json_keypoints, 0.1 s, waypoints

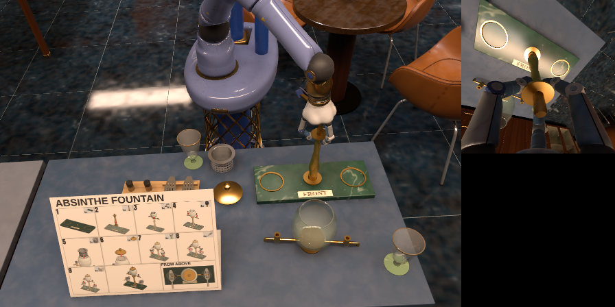R 405 380 219, -3 11 -99, -17 98 12, 15, tips 0 -19 146, 11 8 145, -11 8 145. Base. Camera 1256 309 1065, -66 -16 -74, -17 98 -5
{"arm": {"points": [408.4, 366.1, 337.7, 408.1, 362.6, 216.5, 402.1, 396.6, 220.5], "thumb": [0.0, -18.9, 145.5], "index": [11.2, 8.0, 145.1], "middle": [-10.5, 8.0, 145.0]}, "base": [0.0, 0.0, 0.000]}

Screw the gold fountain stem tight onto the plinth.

{"arm": {"points": [403.0, 365.7, 338.7, 401.9, 363.9, 217.7, 406.2, 395.3, 221.4], "thumb": [1.0, -6.8, 140.0], "index": [-18.7, -5.8, 121.9], "middle": [15.3, -2.7, 126.3]}}
